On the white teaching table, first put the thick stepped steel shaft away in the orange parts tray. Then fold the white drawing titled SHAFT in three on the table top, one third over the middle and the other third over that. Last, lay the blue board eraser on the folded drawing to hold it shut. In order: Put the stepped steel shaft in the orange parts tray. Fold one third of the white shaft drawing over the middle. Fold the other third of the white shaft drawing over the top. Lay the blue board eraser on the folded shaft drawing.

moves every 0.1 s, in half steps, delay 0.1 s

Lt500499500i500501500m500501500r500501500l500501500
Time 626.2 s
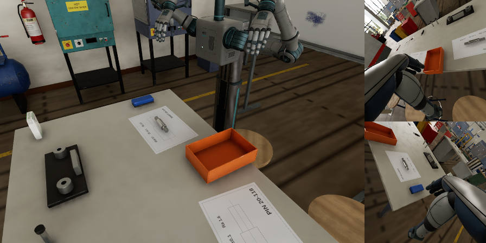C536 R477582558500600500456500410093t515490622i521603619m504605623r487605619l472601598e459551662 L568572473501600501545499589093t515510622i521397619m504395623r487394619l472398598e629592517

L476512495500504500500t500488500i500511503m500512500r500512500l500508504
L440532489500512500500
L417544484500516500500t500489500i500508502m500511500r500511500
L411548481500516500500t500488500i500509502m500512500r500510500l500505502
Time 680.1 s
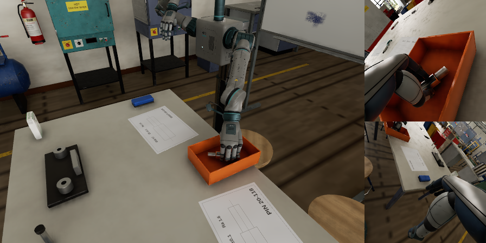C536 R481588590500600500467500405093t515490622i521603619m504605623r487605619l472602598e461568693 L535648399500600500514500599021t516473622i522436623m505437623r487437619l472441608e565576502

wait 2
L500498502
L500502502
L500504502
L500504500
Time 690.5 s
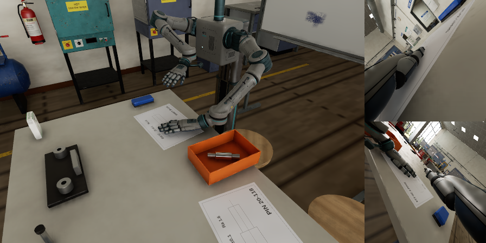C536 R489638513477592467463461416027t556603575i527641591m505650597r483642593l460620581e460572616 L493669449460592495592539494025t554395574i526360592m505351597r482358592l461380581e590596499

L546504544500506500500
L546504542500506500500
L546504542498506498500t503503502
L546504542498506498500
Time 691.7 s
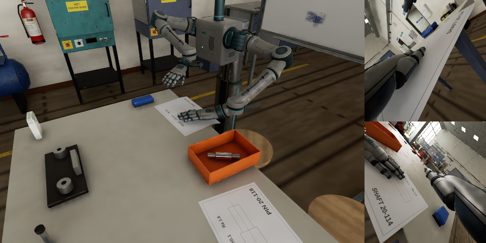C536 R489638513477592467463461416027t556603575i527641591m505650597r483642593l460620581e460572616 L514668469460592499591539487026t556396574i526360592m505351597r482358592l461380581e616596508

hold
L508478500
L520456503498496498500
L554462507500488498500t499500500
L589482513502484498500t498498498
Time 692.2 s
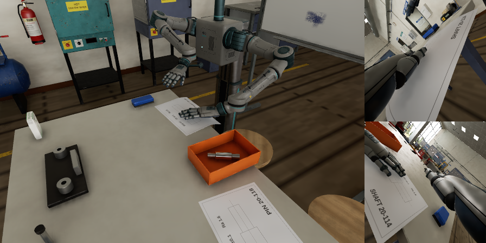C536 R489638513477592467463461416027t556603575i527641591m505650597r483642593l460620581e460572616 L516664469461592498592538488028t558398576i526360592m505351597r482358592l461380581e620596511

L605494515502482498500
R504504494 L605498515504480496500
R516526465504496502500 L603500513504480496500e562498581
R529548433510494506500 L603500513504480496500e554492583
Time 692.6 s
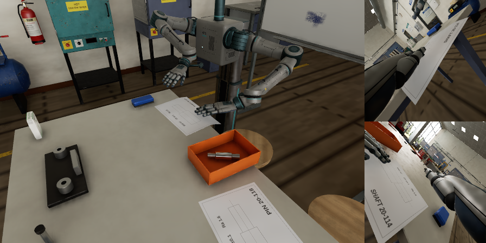C536 R490638513477592467463461416027t556603575i527641591m505650597r483642593l460620581e460572616 L537662473463593494593537502026t556396575i526360592m505351597r482358592l461380581e638600527

R540558418512492507500 L605502513504480496500e546488582
R542558418512492507500 L601506513504482498500
R536560430508494504500 L576528512504486498500
R529560445504496504500 L544556510504492498500
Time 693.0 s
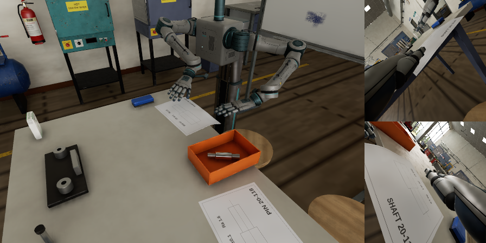C536 R497649497475593474469467411027t556603575i527641591m505650597r483642593l460620581e471580601 L560662476466594491592535517026t556396574i526360592m505351597r482358592l461380581e648598546

R522560459 L516574505502496498500
R517554471500498500500 L502574502
R511532487 L498546502500500500500
hold
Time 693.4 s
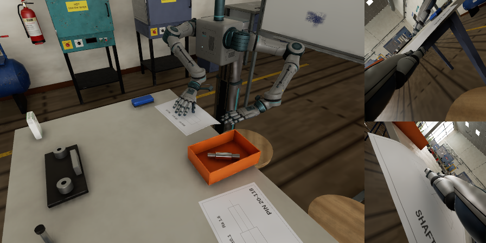C536 R502662488474593476472469409027t556603575i527641591m505650597r483642593l460620581e481590592 L565676477467594492592534521026t556396574i526360592m505351597r482358592l461380581e648603548

R500500502
L500500502
hold
hold
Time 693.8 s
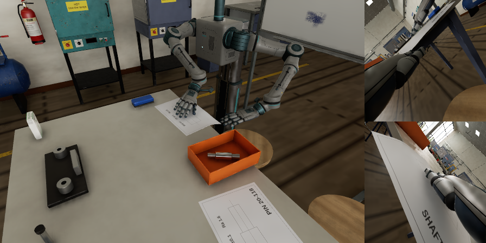C536 R503663487474593475472468410027t556603575i527641591m505650597r483642593l460620581e481591592 L565678478467594492592534521026t556396574i526360592m505351597r482358592l461380581e648604547

R500502500
R500506500
R500508500
R500510500
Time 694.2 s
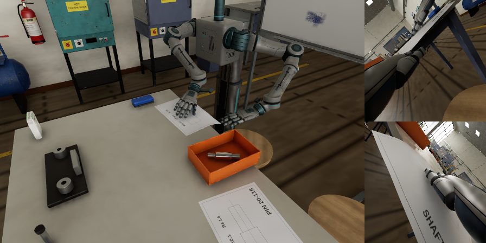C536 R503664487474593475472468410027t556603575i527641591m505650597r483642593l460620581e481592592 L565678478467594492592534521026t556396574i526360592m505351597r482358592l461380581e648604548

R500510500
R500512500
R500512500
R500500500
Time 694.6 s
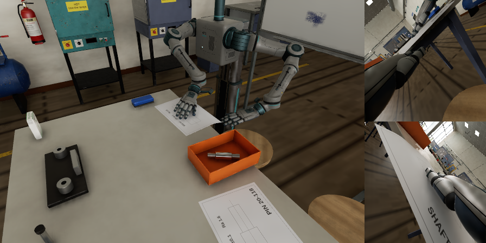C536 R503665487474593474472467410026t555605573i527641591m505650597r483642593l460620581e482593592 L565678478467594492592534521026t556396574i526360592m505351597r482358592l461380581e648604548

hold
R498500498t501498503
hold
R500502500
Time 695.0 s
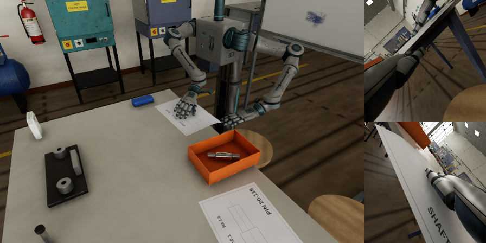C536 R503665487474593474472468410026t555604573i527641591m505650597r483642593l460620581e482592592 L565678478467594492592534521026t556396574i526360592m505351597r482358592l461380581e648604547

hold
L494500498
R500504500 L475498487
R500506500 L457498478500498500500
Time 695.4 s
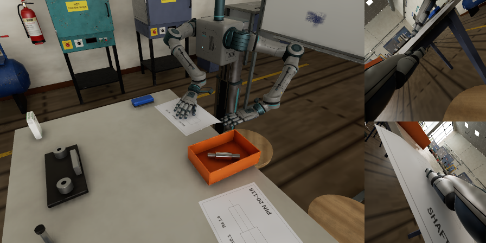C536 R503665487474593474472467410027t555604574i527641591m505650597r483642593l460620581e482592592 L564678477467594492592534521026t556396574i526360592m505351597r482358592l461380581e648604547

R500508500 L449498473502498500500
R500508500t501498502 L447494473
Rt501498503 L457480478
L471466483500498502500
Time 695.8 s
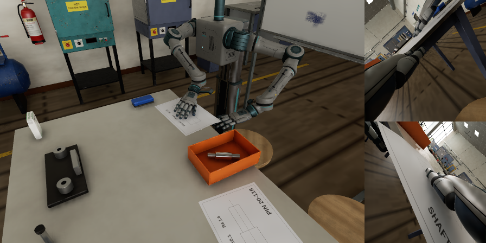C536 R503665487474593474472467410026t555605573i527641591m505650597r483642593l460620581e482593592 L553677472467594492592534522026t556396574i526360592m505351597r482358592l461380581e643604537

L484454491
Rt502497503 L492446494
L490448494
L483458487500502500500
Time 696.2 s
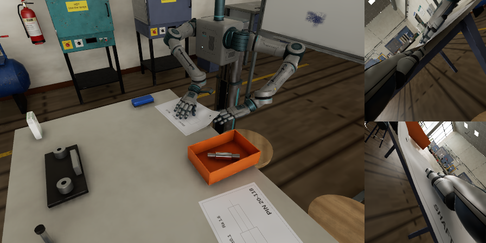C536 R503665487475593474472467410026t555605574i527641591m505650597r483642593l460620581e482593592 L550666470466594492591535523026t556396574i526360592m505351597r482358592l461380581e643600535

L471474475498506502500
Rt503497504 L462488464498510504500
L456500458498514506500
Rt501498504 L454504454498518506500
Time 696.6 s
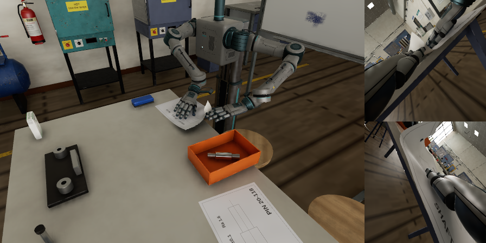C536 R503665487475593474472467410027t555604574i527641591m505650597r483642593l460620581e482593592 L543661464464593493591537517026t556396574i526360592m505351597r482358592l461380581e640599530

R498508500t502497504 L456506454496520504500
L456506454496520504500
L456504454498520504500
Rt504496503 L458504458498518504500
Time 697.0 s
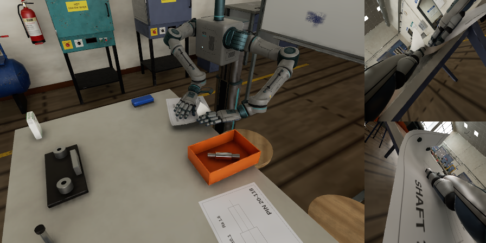C536 R503665487474593474472467410026t555604574i527641591m505650597r483642593l460620581e482593592 L534662454460592496592540502026t556396574i526360592m505351597r482358592l461380581e628599517

Rt504496504 L475504475
L492502492498502500500
Rt504496504
Rt504496504
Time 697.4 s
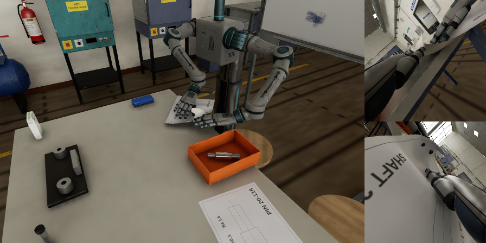C536 R503665487475593474471467410027t555604574i527641591m504650597r483642593l460620581e481593592 L529662450459591498591541496026t556396574i526360592m505351597r482358592l461380581e618596509

hold
hold
Rt504495504 L498502498
Rt505495504
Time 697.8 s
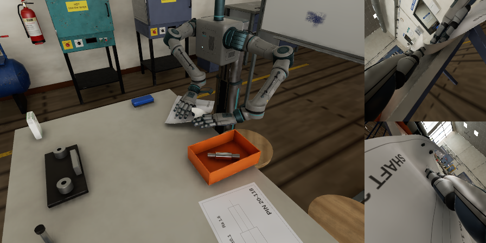C536 R503665487475593474471467410027t555604574i527641591m504650597r483642593l460620581e481593592 L529662450459591498591541496026t556396574i526360592m505351597r482358592l461380581e618596509

hold
Rt506496503
Lt499500500
Rt504496503
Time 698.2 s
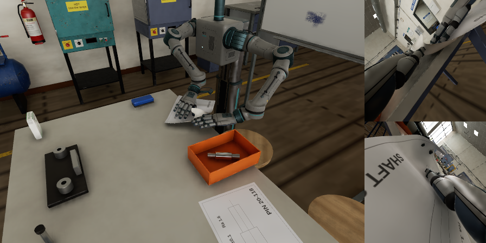C536 R502665487475593474471467410027t555604574i527641591m504650597r483642593l460620581e481593592 L529662450459591498591541496026t556396574i526360592m505351597r482358592l461380581e618596509

Rt504496503
hold
L508502504502496500500t501500500
Rt503497504 L523500519502490498500
